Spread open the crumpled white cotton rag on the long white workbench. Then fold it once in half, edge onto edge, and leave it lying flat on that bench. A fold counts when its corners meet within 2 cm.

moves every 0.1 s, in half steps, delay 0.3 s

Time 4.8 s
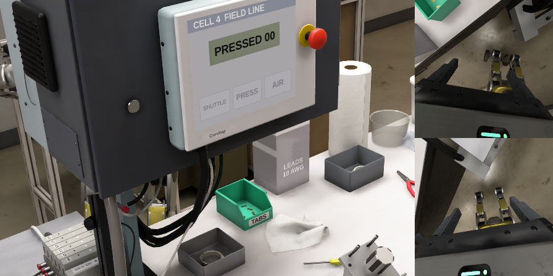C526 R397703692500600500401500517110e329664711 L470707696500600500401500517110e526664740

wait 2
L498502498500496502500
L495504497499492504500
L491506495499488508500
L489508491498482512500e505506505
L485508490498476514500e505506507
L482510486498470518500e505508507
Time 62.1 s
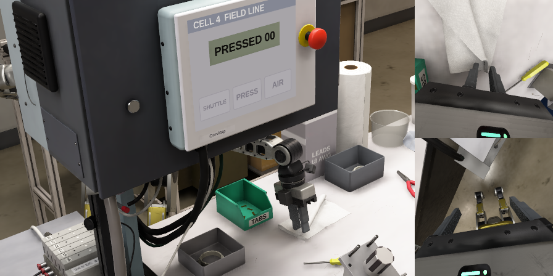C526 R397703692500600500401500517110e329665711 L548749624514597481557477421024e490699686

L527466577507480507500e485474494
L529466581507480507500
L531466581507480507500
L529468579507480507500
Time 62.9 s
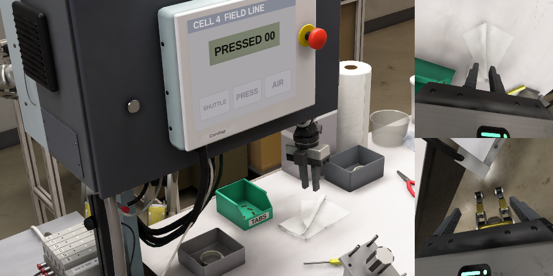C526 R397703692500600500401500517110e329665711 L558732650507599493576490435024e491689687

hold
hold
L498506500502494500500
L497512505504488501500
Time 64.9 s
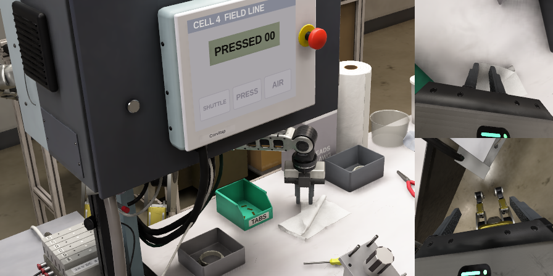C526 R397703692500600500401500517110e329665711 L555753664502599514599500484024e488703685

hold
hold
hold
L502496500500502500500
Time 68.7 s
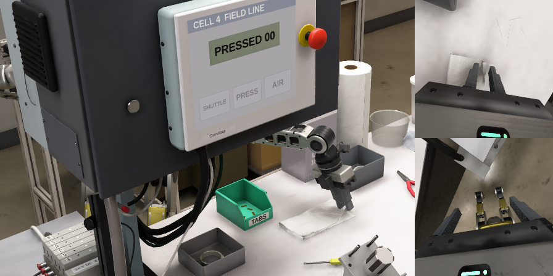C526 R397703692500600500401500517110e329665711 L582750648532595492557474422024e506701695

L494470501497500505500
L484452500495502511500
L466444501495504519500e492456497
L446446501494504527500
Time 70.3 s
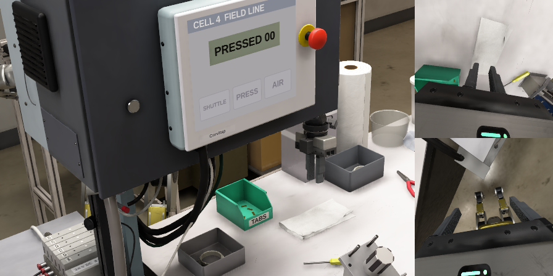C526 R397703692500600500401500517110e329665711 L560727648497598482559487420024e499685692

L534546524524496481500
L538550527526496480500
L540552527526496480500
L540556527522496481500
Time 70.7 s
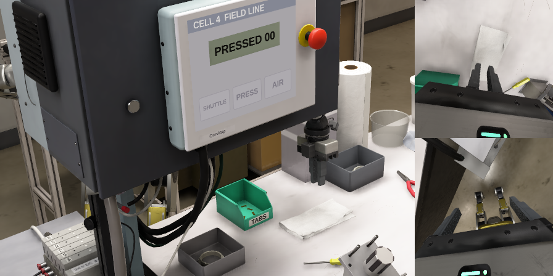C526 R397703692500600500401500517110e329665711 L563731650503599489559490420016e500688691

L538556525516496486500
L529552518509498493500
L518544512
L507528505
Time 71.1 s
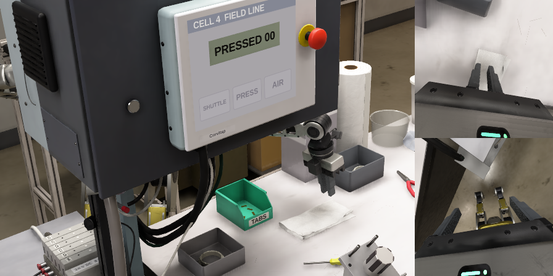C526 R397703692500600500401500517110e329665711 L572743656518598508560496420016e503697693

L502514500
L500508498
hold
hold
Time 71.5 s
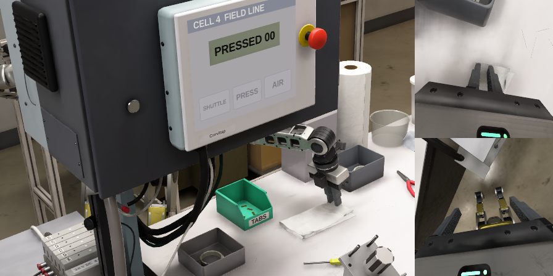C526 R397703692500600500401500517110e329665711 L576752659521597512561497421016e506702695

L503502504500500500540
L505502507500500500540
L508502513500500500540
L511502519500500500536e489498493
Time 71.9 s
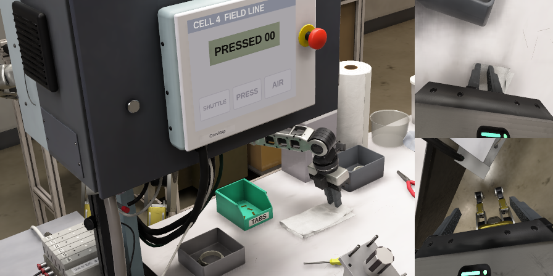C526 R397703692500600500401500517110e329665711 L576753659521597512561497421016e507702695

Re500500500 L510502515e491498493
L505500509
L507490507
L500474500498500500500
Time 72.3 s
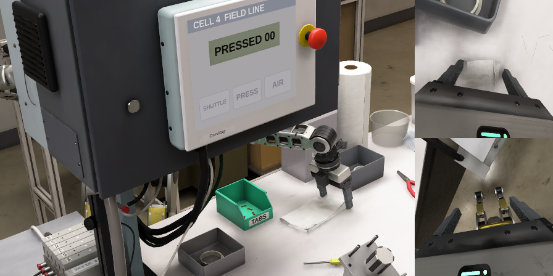C526 R397703692500600500401500517110e329665711 L577753662521597512561497421088e506702695

L480452489493500505500
L460438475485498510500
L441436464480496517500
L430440457477496521500
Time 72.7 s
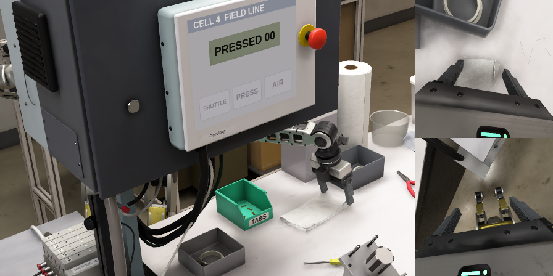C526 R397703692500600500401500517110e329665711 L578749663520597511561496421088e506701694

L425444456475496522500
L428448457477496521500
L443458467482498517500
L463472479487498512500e481472496
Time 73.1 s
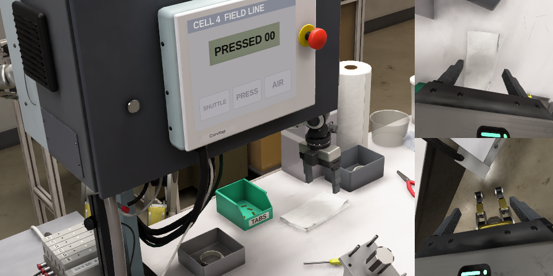C526 R397703692500600500401500517110e329665711 L564735655507600495564492423088e498692690

L482488488
hold
L500500500500500500500
hold
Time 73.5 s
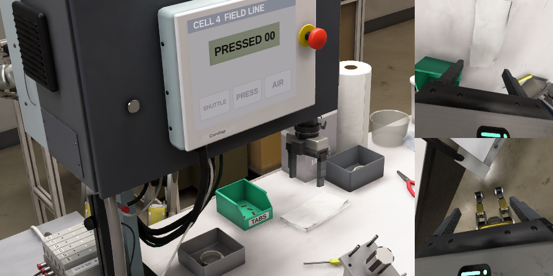C526 R397703692500600500401500517110e329665711 L554727649496598483566490426088e491685688

hold
L497512494502500500460
L492524489504500499500
L485542480508500497500
L480554472511498494500e482526488
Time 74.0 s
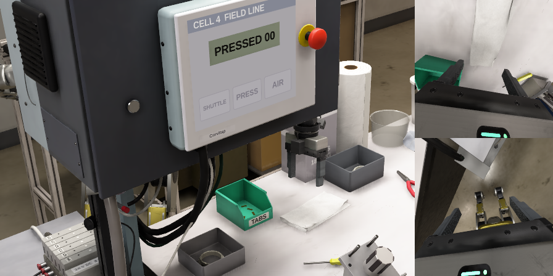C526 R397703692500600500401500517110e329665711 L553727649496598483566490426088e491685688

L478560471511498494500
L478560473511500494500
L483560476510500497500
L485554482508500497500
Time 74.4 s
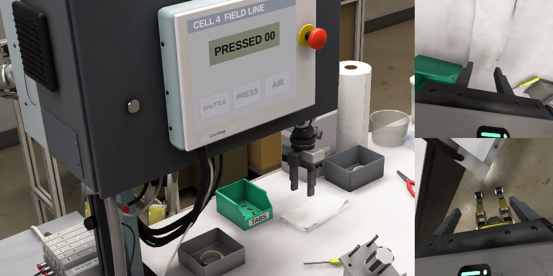C526 R397703692500600500401500517110e329664711 L550735644498599489567493426048e489689686

L493544491
L495532495502500498500
L498520498
L500512500
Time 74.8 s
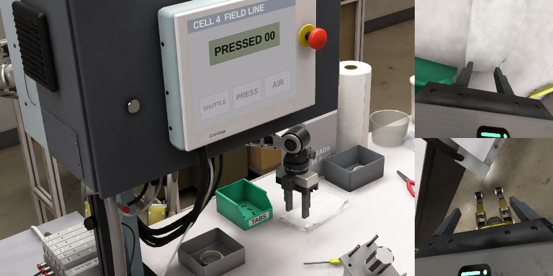C526 R397703692500600500401500517110e329664711 L547748639502600496567496426048e488697685

hold
hold
hold
L500502500500500500524
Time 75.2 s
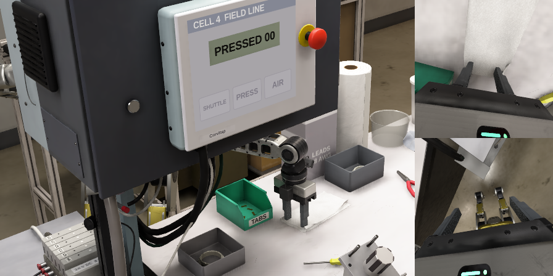C526 R397703692500600500401500517110e329664711 L546753639503600497567496426048e487700685

hold
hold
hold
hold
L502504500502500502500
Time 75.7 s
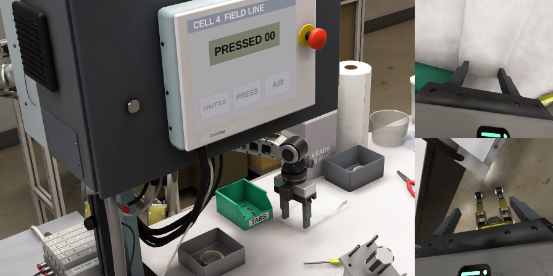C526 R397703692500600500401500517110e329664711 L546753639502600497567496426072e487700685

L502504500505500503500
L502504500505500503500
L500502500503500504500
L500502500502500502500
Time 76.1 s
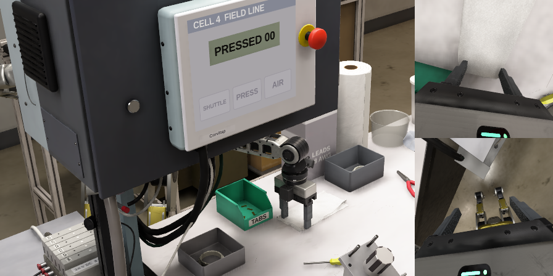C526 R397703692500600500401500517110e329664711 L546753639501600498567498426072e489700685

hold
hold
hold
hold
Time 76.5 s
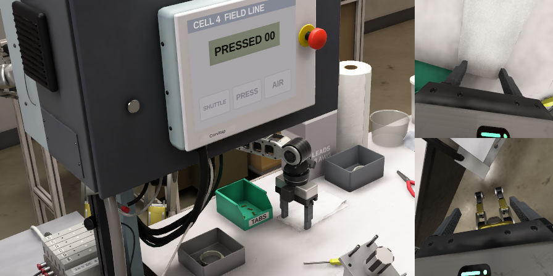C526 R397703692500600500401500517110e329664711 L546753639500600500567501426072e492699687

L500498500
L502488502498500500500
L505470505496500499500
L509450509494500497500
L519440520492500499500
L529438536488500502500
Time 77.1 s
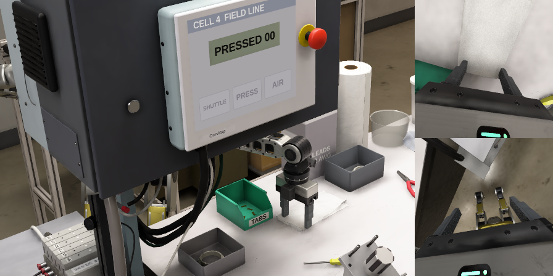C526 R397703692500600500401500517110e329664711 L546752639500600499567500426072e492699686

L537440545486498504500e503456506
L537440545485500506500e516456512
L534450540489500506500e524468515
L526464529492500503500e518476514
